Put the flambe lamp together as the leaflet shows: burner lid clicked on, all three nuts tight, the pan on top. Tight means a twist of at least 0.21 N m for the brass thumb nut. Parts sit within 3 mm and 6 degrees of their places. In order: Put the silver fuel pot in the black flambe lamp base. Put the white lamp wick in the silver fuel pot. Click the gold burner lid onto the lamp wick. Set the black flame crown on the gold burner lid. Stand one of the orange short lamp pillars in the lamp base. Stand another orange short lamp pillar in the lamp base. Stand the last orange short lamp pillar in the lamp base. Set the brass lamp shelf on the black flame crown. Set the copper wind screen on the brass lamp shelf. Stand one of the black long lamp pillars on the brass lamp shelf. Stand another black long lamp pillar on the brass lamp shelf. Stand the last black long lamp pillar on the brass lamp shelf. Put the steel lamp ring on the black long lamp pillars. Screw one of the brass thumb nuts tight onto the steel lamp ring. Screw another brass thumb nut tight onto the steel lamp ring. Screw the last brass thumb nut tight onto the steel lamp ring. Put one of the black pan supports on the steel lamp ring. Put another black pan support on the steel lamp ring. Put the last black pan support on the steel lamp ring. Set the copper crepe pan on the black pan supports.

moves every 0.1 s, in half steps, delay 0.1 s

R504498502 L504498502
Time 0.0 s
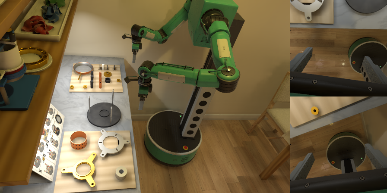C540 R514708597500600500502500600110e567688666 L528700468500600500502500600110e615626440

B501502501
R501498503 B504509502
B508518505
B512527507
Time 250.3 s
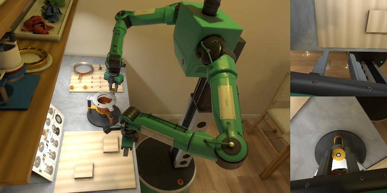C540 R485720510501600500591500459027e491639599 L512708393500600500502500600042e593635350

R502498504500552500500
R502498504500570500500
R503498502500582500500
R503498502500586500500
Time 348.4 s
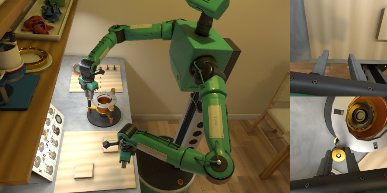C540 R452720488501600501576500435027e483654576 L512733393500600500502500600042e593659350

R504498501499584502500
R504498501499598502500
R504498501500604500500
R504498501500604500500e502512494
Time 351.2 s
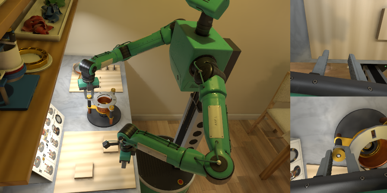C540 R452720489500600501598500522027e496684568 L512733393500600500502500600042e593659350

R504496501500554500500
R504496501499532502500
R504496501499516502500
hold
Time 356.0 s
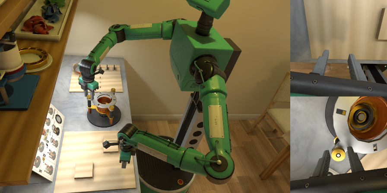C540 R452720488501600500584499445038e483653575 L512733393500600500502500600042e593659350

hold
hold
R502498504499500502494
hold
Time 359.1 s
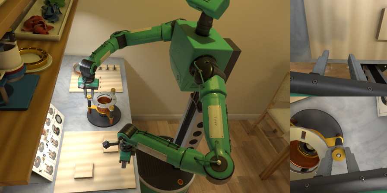C540 R452720488500600500400500502027e487665576 L512733392500600500502500600042e593659350

R503496502500536500500
R503496502500536500500
R503496502500536500500
R503498502500534500500
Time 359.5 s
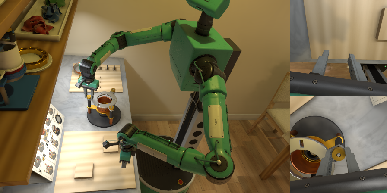C540 R452720488500600500404500528027e487666575 L512733393500600500502500600042e593659350

R503498502500534500500
R503498502500534500500
R503498502500528500500
R503498502498524499500
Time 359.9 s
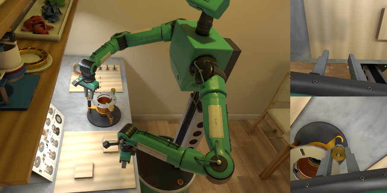C540 R452720488499600500415499552027e487667575 L512733393500600500502500600042e593659350

hold
R503498502500506500500
hold
hold
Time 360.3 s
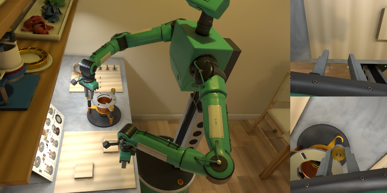C540 R452720488500600500418500557027e488668575 L512733393500600500502500600042e593659350

R503498502500502500514
R503498502500502500511
hold
hold
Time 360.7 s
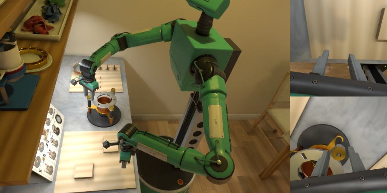C540 R452720488500600500419500558038e488668575 L513733392500600500502500600042e593659350

hold
hold
R502498501500500500462
hold
hold
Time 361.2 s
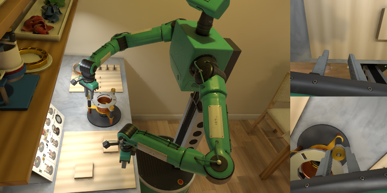C540 R452720488500600500419500558027e488668575 L512733393500600500502500600042e593659350

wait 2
R504498501500504500500
R504498501500510500500
R504498501500518500500
R504498501500522500500
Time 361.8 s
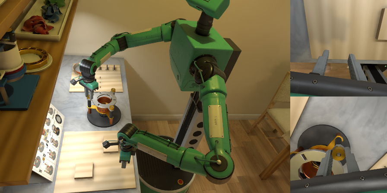C540 R452720488500600500422500563027e488668575 L512733393500600500502500600042e593659350

R504498501500522500500
R504498501499520502500
R504498501497516500500e500498497
R504498501498510499500
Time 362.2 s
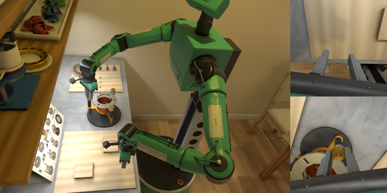C540 R452720488499600500430500572027e488668575 L512733393500600500502500600042e593659350

hold
R504498501500504500500
hold
hold
R504498501500502500515
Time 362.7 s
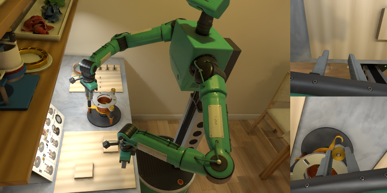C540 R452720488499600500431500573027e488668575 L512734393500600500502500600042e593659350

R504498501500502500511
hold
hold
hold
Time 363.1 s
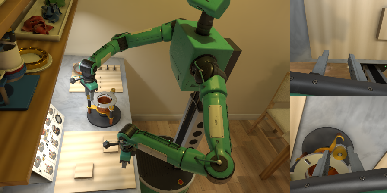C540 R453720488500600500432500573038e488668575 L512733392500600500502500600042e593659350

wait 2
R502492501
R502482504
R503470510
R506462519
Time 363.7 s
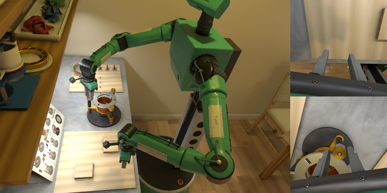C540 R453717488499600500432500573038e488667575 L512733392500600500502500600042e593659350

R512466541
R514476565500496500500
R517492582500490500500
R518502590498486499500
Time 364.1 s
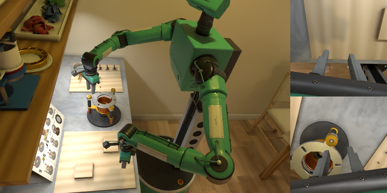C540 R455711498499600500430499572038e489666588 L512733392500600500502500600042e593659350

R519506591500482497500
R519504591501480498500e522492581
R519504589500480500500
R518504590500478500488
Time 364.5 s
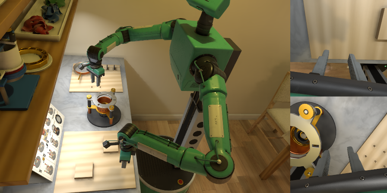C540 R458713518500600500421500562038e494665607 L512734393500600500502500600042e593659350

R518506593500476500500
R519508596500476500500
R515510594501476498500
R515512591501474498500
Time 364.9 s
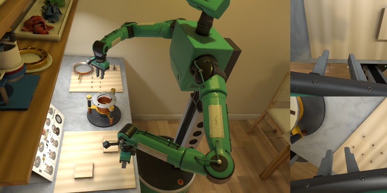C540 R462715538499600499411500546026e504663625 L513733393500600500502500600042e593659350

R516512589500474500500
R518510590500474500500e549476568
R521510593500474500500
R519512591500474500500
